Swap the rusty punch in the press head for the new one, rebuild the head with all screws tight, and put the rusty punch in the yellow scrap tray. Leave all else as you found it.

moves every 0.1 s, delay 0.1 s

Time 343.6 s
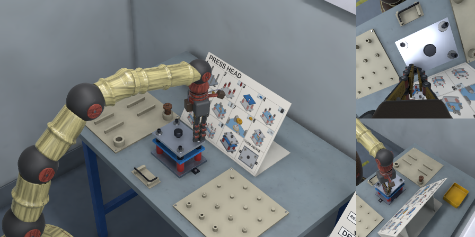C541 R513833621500600500467500594010e430746558

R499498499500524500500
R499498499500547500500
R499498499500555500500
R499498499500556500500
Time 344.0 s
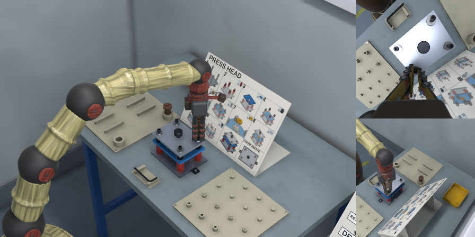C541 R513833621500600500501500600010e430746558

R499498499500556500500
R499498499500556500500
R499498499500557500500
R499498499500557500500
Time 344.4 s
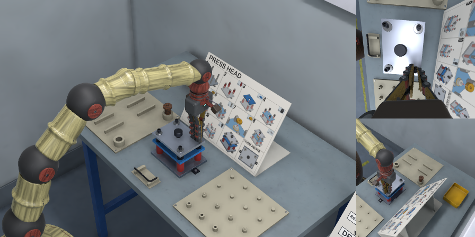C541 R513833621500600500575500566010e430746558

R498498498500556500500
R498498498500556499500
R498498499500556500500
R498498499500556500500
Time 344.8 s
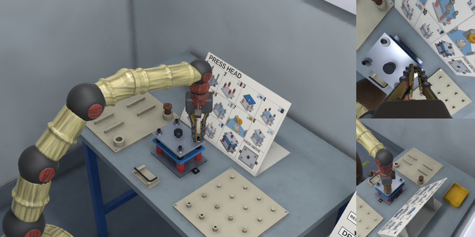C541 R513833620500600500599500487010e430746558

R498498499500556500500
R498498499500556500500
R498498499500557500500
R498498499500557500500
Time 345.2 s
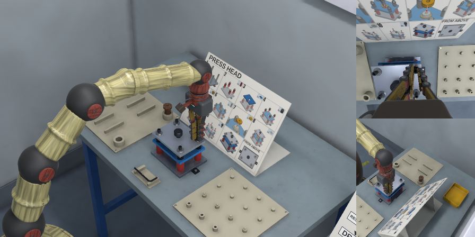C541 R513833620500600500557500418010e430746558

R498498499500556500500
R498498500500556500500
R498498500500557500500
R498499500500553500500
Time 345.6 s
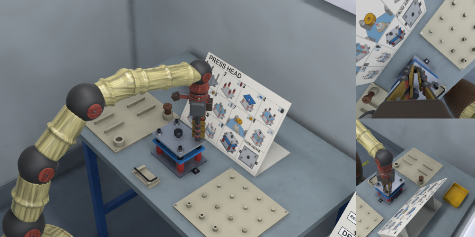C541 R513833620500600500476500403010e430746558

R498499500500533500500
R498499500500512500500
hold
hold
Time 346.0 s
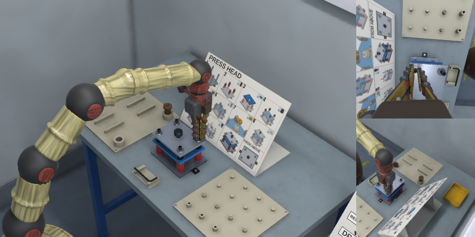C541 R513833620500600500432500427008e430746558

R499499499500501500517
hold
hold
hold
hold
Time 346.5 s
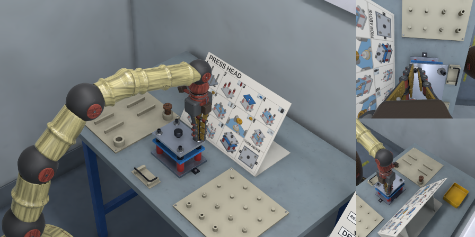C541 R513833620500600500431500427014e430746558

hold
hold
hold
R498491500500479500500
R498485500500459500500
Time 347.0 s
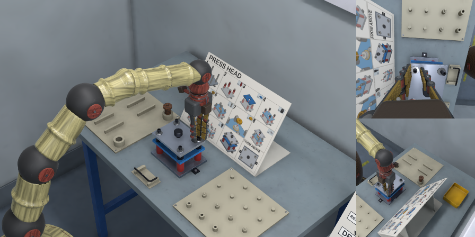C541 R513833620500600500431500427026e430746558

R498483501500451500500
R496484503500451500500
R494486506500451500500
R492489507500450500500
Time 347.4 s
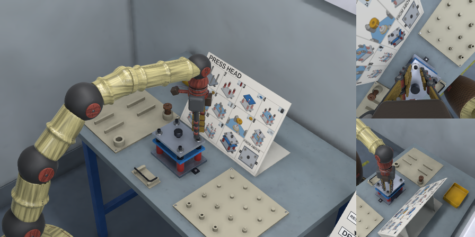C541 R512827621500600500492500400026e429745558

R491491509500450500500
R491492510500450500500
R490494511500450500500
R490496510500451500500
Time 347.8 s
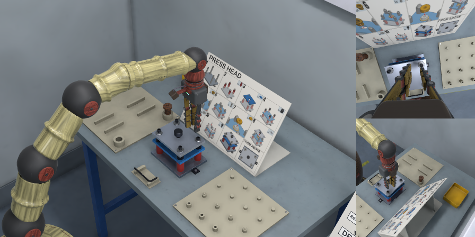C541 R509824625500600500562500421026e427744559

R489497510500451500500
R489497511500450500500
R490497511500450501500
R490498511500451501500
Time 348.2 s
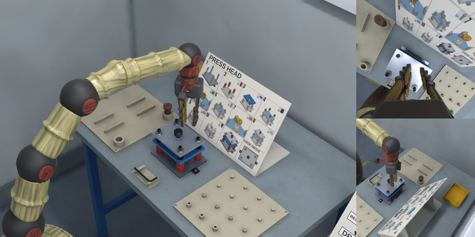C541 R504823630501600500599499485026e425744560

R490499511500451500500
R489499511501450500500
R489499510501450500500
R490500510500451500500
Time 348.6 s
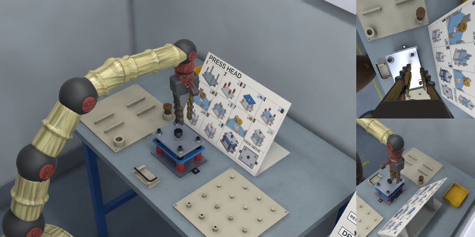C541 R500823635500600500583500556026e424744563

R490500511500451500500
R491501511500450500500
R491502510500450500500
R491504508500451500500
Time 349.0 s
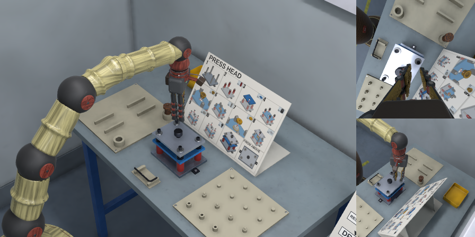C541 R496824640500600500523500597026e423745565

R493507505501455500500
R496508503501461501500
R498504501500476501500
R499501500500491500500
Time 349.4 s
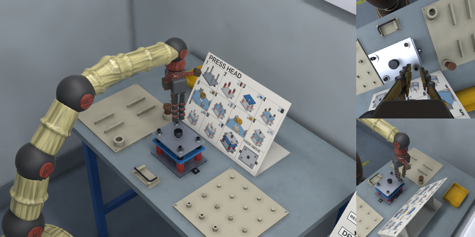C541 R493827643500600500457500590026e422745566

hold
hold
hold
hold
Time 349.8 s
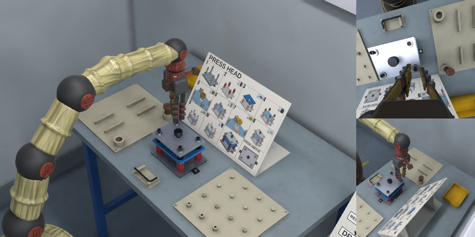C541 R493828643500600500450500587026e422745566

hold
R501498498
hold
hold
hold
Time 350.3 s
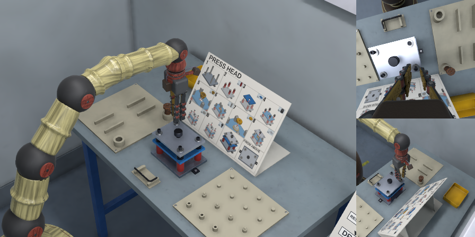C541 R493828643500600500450500587026e422745566

R499504500
R499508500
R499509499
R499505499
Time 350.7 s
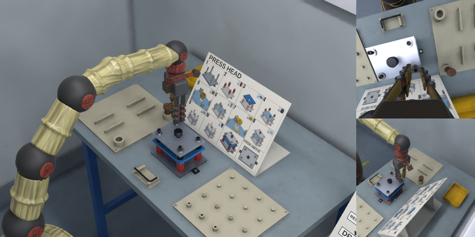C541 R493830643500600500450500587026e422746567

R499502499
hold
hold
R500498499500500500482
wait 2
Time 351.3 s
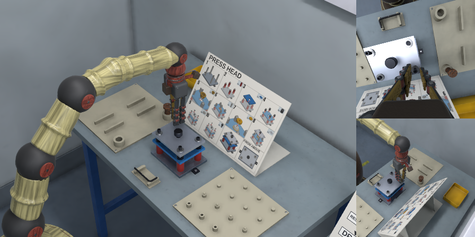C541 R493832643500600500450500587026e422746567

hold
hold
hold
hold
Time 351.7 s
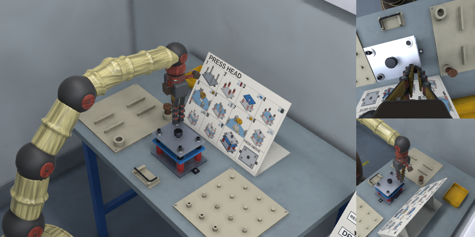C541 R493832643500600500450500587010e422746567

hold
R499498499500500500497
hold
hold
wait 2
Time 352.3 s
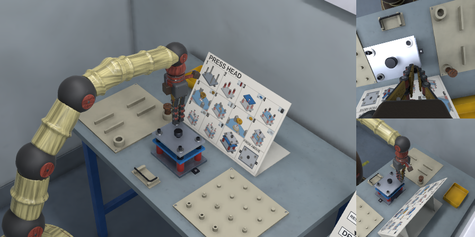C541 R493832643500600500450500587009e422746567

hold
hold
R499498498500524500500
R499498498500548500500
R500499498500558500500
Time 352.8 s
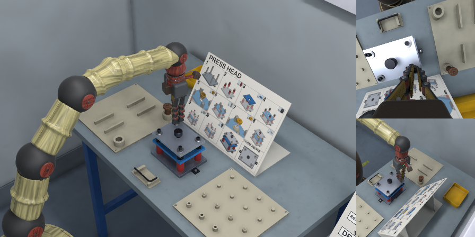C541 R493832643500600500463500593009e422746567

R500499498500559500500
R499499498500558500500
R499499498500558500500
R499499498500558500500
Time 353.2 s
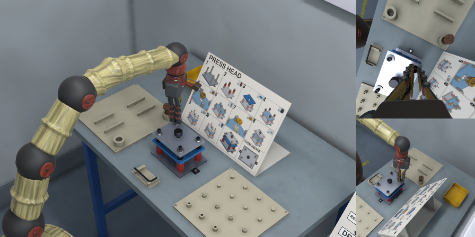C541 R493832643500600500546500589009e422746567

R499499498500558500500
R499499498500558500500
R499499498500558500500
R499499498500558500500
